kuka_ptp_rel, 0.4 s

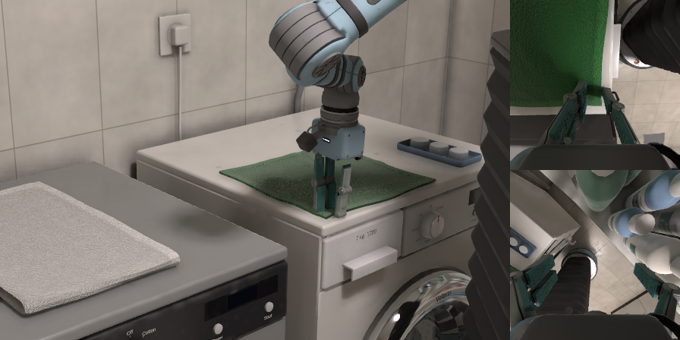R joints 70 0 45 0 -115 0, 552 -213 1126, 0 0 -100, 0 -100 0, 120. L joints -35 51 116 40 -72 -26, 177 385 871, 3 3 -100, -74 -67 -4, 27. Torso joints 488. Camera -1201 456 1405, 94 4 -33, 5 -100 1

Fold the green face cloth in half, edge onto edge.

R: PTP_REL {A1 0.02, A2 0.06, A3 -0.06, A4 0.05, A5 0.04, A6 -0.04}
L: PTP_REL {A1 1.45, A2 0.33, A3 -1.36, A4 1.08, A5 -0.12, A6 -1.10}
L: GRIP(9.7)
